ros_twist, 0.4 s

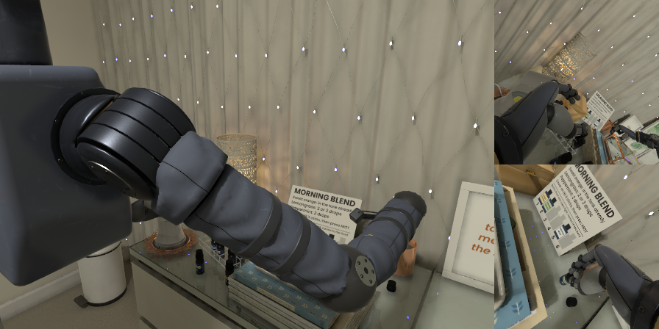R 627 -389 70, 1 -1 -100, 81 59 0, 5, tips 15 36 124, 24 55 126, 6 59 126, -10 41 57, -21 41 52. L 415 106 179, 44 -90 -5, -90 -44 -1, 50, tips 15 -15 125, 24 -79 126, 6 -79 126, -10 -40 66, -21 -39 60. Base. Camera -145 -527 545, 78 55 -28, 57 -82 -1

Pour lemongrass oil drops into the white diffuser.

right_twist: {linear: {x: 0.001, y: -0.001, z: 0.011}, angular: {x: 0.00, y: 0.00, z: 0.00}}
right_gripper: {position: 0.000}
right_thumb: {thumb_x: 0.000, thumb_y: 0.000, thumb_z: 0.000}
right_index: {index_x: 0.000, index_y: 0.000, index_z: 0.000}
right_middle: {middle_x: 0.000, middle_y: 0.000, middle_z: 0.000}
right_ring: {ring_x: 0.001, ring_y: 0.003, ring_z: -0.004}
right_little: {little_x: 0.000, little_y: 0.000, little_z: 0.000}
left_twist: {linear: {x: -0.001, y: -0.002, z: 0.000}, angular: {x: 0.00, y: 0.00, z: 0.00}}
left_gripper: {position: 0.050}
left_thumb: {thumb_x: 0.000, thumb_y: 0.000, thumb_z: 0.000}
left_index: {index_x: 0.000, index_y: 0.000, index_z: 0.000}
left_middle: {middle_x: 0.000, middle_y: 0.000, middle_z: 0.000}
left_ring: {ring_x: 0.000, ring_y: 0.000, ring_z: 0.000}
left_little: {little_x: 0.000, little_y: 0.000, little_z: 0.000}
cmd_vel: {linear: {x: 0.000, y: 0.000}, angular: {z: 0.000}}
